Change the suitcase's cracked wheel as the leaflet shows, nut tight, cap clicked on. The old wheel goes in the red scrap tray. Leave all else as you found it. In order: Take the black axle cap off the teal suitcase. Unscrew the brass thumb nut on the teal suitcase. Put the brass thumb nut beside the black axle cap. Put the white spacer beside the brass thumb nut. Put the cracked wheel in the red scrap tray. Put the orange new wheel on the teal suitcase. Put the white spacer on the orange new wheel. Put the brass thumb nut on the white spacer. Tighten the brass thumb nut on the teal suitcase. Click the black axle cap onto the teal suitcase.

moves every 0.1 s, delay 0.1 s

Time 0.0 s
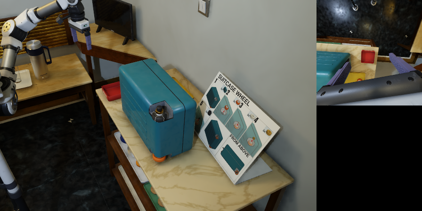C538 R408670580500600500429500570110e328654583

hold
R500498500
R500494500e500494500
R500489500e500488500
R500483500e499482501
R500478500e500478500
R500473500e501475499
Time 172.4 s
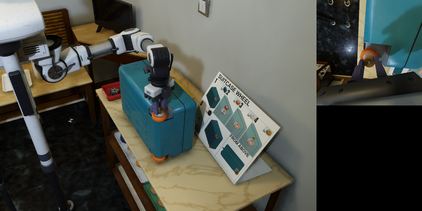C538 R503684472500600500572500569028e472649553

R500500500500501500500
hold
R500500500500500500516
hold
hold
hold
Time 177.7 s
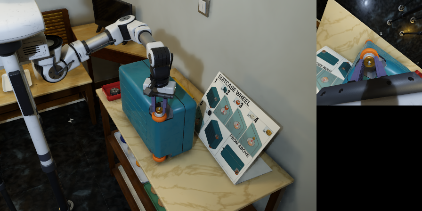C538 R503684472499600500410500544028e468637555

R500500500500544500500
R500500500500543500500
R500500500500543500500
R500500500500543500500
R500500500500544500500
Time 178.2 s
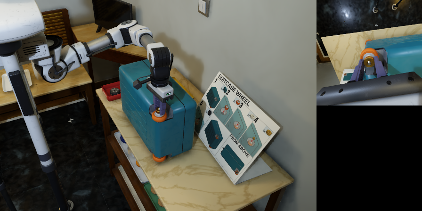C538 R503684472499600500464500593028e470641554

R500500500500543500500
R500500500500543500500
R500500500500543500500
R500500500500544500500
R500500500500544500500
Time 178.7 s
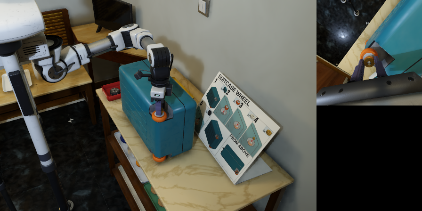C538 R503684472500600500530500595028e471645554

R500500500500543500500
R500500500500538500500
R500500500500524500500
hold
hold
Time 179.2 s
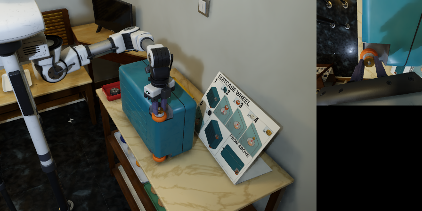C538 R503684472500600501573500568028e471647553

R500500500500500500516
hold
hold
hold
hold
hold
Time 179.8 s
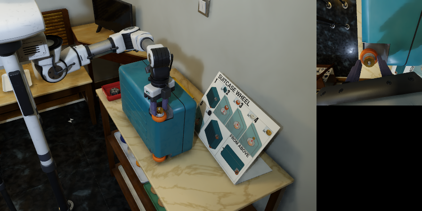C538 R503684472500600501573500568044e471647553

R500500500500493500500
R500500500500470500500
R500500500500448500500
R500500500500437500500
R500500500500435500500
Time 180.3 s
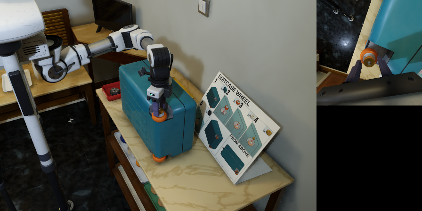C538 R503684472500600501524500597044e471644554

R500500500500435500500
R499500500500435500500
R500499500499435500500
R500500500499435500500
R500500500500435500500
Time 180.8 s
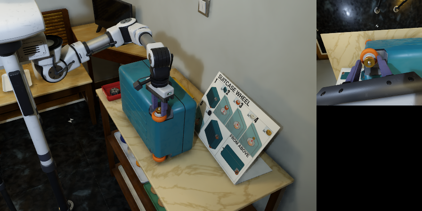C538 R503684472499600499423500564044e469637555

R500500500500435500500
R500500500500434500500
R500500500499434500500
R500500500499435500500
R500499501500443500500
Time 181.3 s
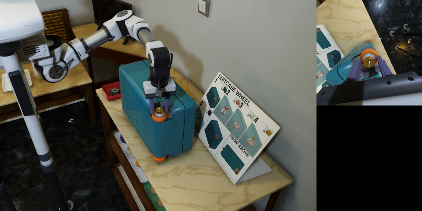C538 R503684472500600499409500458044e466629555

R500500500500465500500
R500500500500486500500
hold
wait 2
R501500500500501500495
hold
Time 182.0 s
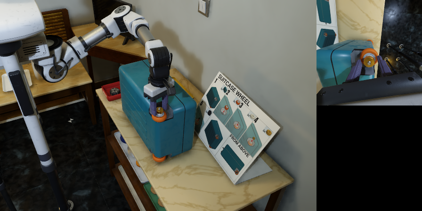C538 R503684472500600499427500432044e465626555

hold
hold
R499500500500500500495
R499500500500500500495
R500500500500500500495
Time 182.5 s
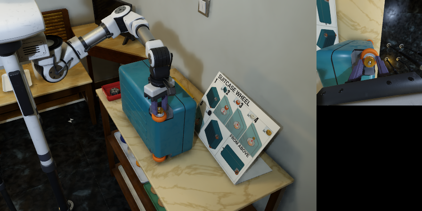C538 R503684472500600499427500432034e465626555

R500500500500500500495
R500500500500500500495
R500500500500500500495
hold
R500500500500500500495
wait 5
R500500500500504500500
R500500500500519500500
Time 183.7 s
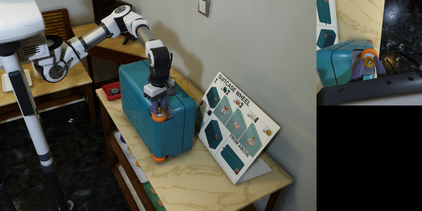C538 R503684472500600499426500433028e465626555

R500500500500534500500
R500500500500542500500
R500500500500544500500
R500500500500544500500
R500500500500543500500
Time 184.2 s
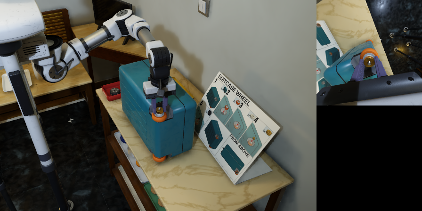C538 R503684472500600499401500487028e467632555

R500500500500543500500
R500500500500543500500
R500500500500544500500
R500500500500543500500
R500500500500543500500
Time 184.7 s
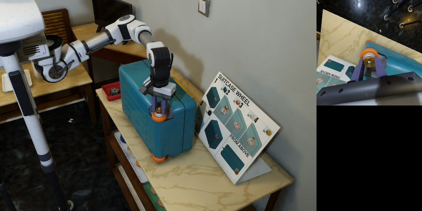C538 R503684472499600499418500558028e468637555

R500500500500543500500
R500500500500544500500
R500500500500544500500
R500500500500543500500
R500500500500543500500
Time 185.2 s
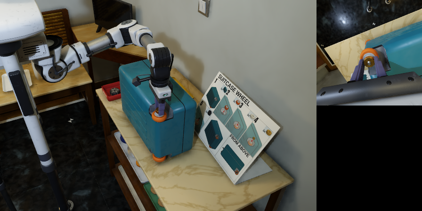C538 R503684472499600500479500598028e470642554

R500500500500543500500
R500500500500543500500
R500500500500543500500
R500500500500544500500
R500500500500539500500
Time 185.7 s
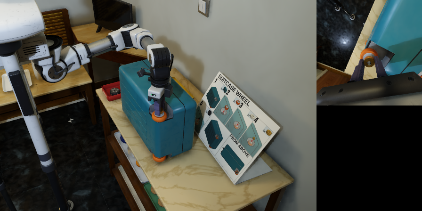C538 R503684472499600501551500586028e471645554

R500500500500524500500
hold
hold
R500500500500500500516
hold
hold
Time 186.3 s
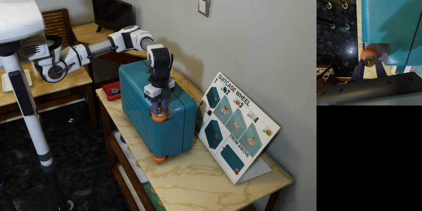C538 R503684472500600501573500568028e471646554

hold
hold
hold
hold
R500500500500493500500
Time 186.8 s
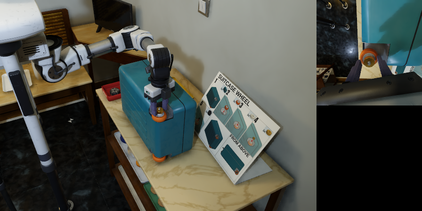C538 R503684472500600501573500568044e471646553

R500500500500470500500
R500500500500448500500
R499500500500437500500
R499500500500435500500
R500500500500435500500
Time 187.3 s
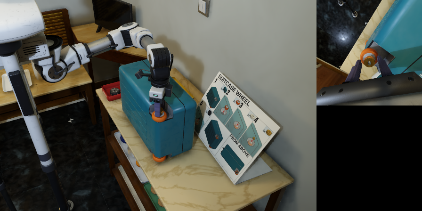C538 R503684472499600500502500600044e470642554

R501500500500435500500
R500500501500435500500
R500500501499435500500
R500500500499435500500
R500500499500435500500
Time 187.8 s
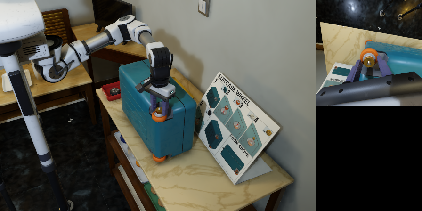C538 R503684472499600499411500545044e467634555

R500499499500434500500
R500500500500434500500
R500500501499435500500
R500500501500443500500
R500499500500465500500
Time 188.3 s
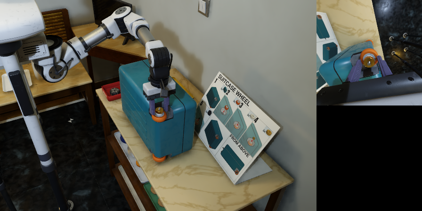C538 R503684472500600499419500441044e464625555

R500500499500486500500
hold
R501500500
hold
hold
hold
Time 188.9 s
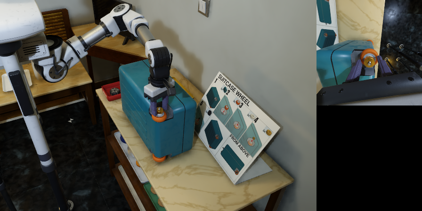C538 R503684472501600499427500432044e464624554

R500500500500500500495
hold
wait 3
R500500500500500500495
hold
R500500500500500500495
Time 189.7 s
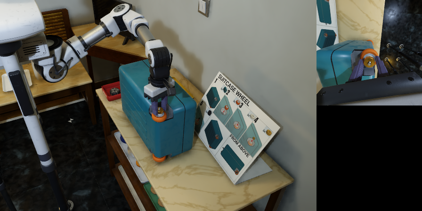C538 R503684472501600499427500432034e464624554

hold
R500500500500500500495
hold
hold
hold
hold
hold
R500500500500500500505
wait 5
R500500500500505500500
R500500500500520500500
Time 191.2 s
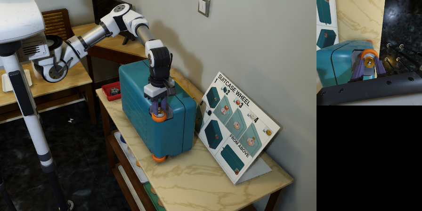C538 R503684472500600499424500435028e464624554

R500500500500535500500
R500500500500542500500
R500500500500543500500
R500500500500543500500
R500500500500543500500
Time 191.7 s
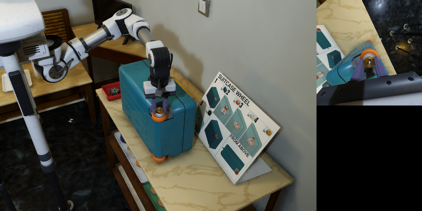C538 R503684472500600499400500494028e466630555

R500500500500544500500
R500500500500544500500
R500500501500543500500
R500500501500543500500
R500500501500543500500
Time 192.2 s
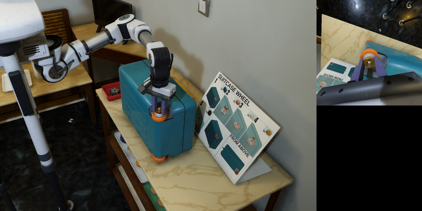C538 R503684472499600499423500564028e468636555

R500500500500543500500
R500500500500543500500
R500500500500544500500
R500500500500544500500
R500500500500543500500
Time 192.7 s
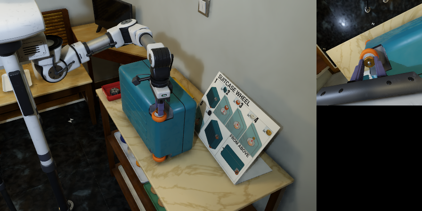C538 R503684472499600500487500599028e470641554

R500500500500543500500
R500500500500543500500
R500500500500544500500
R500500500500544500500
R500500500500538500500
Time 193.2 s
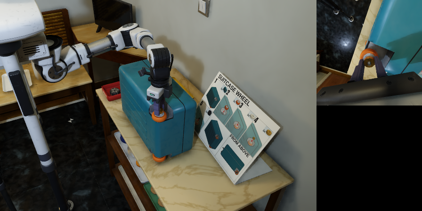C538 R503684472499600501558500582028e471645554

R500500500500523500500
R500500500500509500500
hold
hold
R500500500500500500516
hold
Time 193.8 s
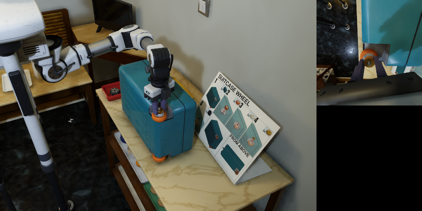C538 R503684472499600501573500568028e471645554

hold
hold
hold
hold
R500500500500493500500
R500500500500470500500
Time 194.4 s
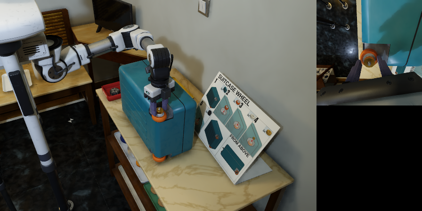C538 R503684472499600501573500568044e471645554

R500500500500448500500
R500500500500437500500
R500500500500435500500
R500500500500435500500
R500500500500435500500
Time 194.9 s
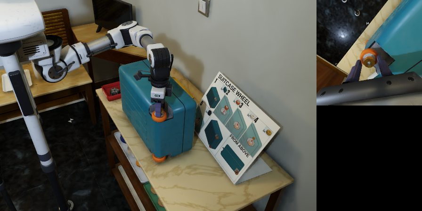C538 R503684472499600500491500600044e469640554

R500500500499435500500
R501500500499435500500
R500500500500435500500
R500500499500434501500
R500499499500434500500
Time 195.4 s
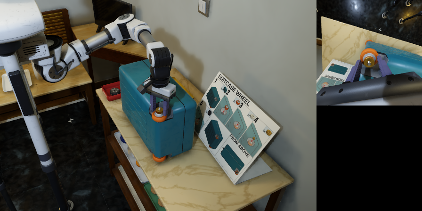C538 R503684472499600499406500535044e467632555

R501499500500435500500
R500500501500435500500
R500500500499442500500
R500500500500465500500
R500500500500487500500
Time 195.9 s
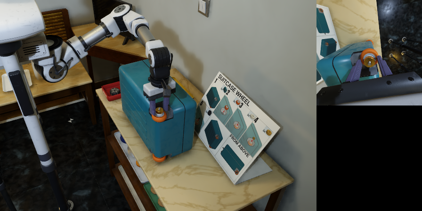C538 R503684472500600499424499435044e464623554

hold
hold
hold
R500500499500500500495
hold
R500500500
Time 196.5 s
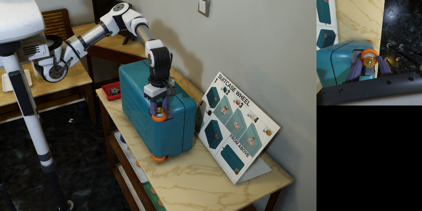C538 R503684472500600499427499432044e464623554

R500500500500500500495
hold
R500500500500500500495
hold
R500500500500500500495
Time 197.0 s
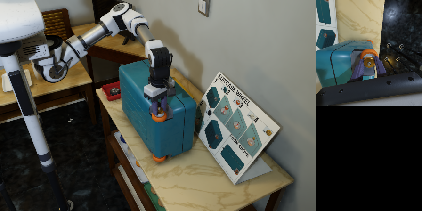C538 R503684472500600499427499432030e464623554

hold
hold
hold
R500500500500500500495
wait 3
R500500500500505500500
R499500500500520500500
R499500500500535500500
R499500500500542500500
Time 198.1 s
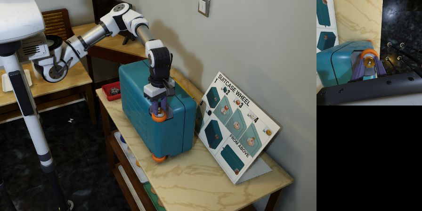C538 R503684472500600499416499445028e465625554

R500500500500543500500
R500499500500543500500
R500499500500544500500
R500499500500544500500
R500499500500543500500
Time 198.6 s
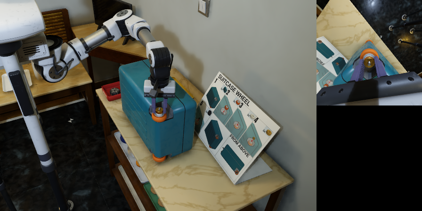C538 R503684472499600499401499517028e467632555

R500499500500543500500
R500499500499543500500
R500499500500543500500
R500499500500543500500
R500499500500544500500
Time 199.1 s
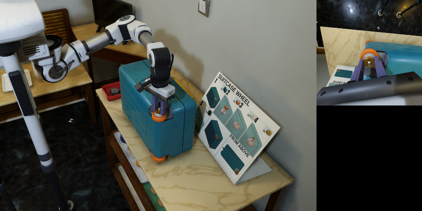C538 R503685472499600500439499579028e469637555

R500499500500544500500
R500499500500543500500
R500499500500543500500
R500499500500543500500
R500499500500544500500
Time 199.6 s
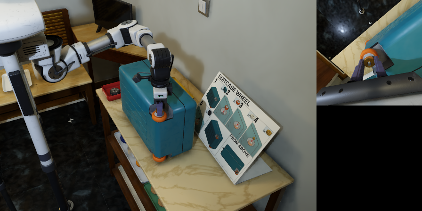C538 R503685472499600501509499600028e470642554

R500499500500543500500
R500499500500543500500
R500499500500538500500
R500499500500524500500
hold
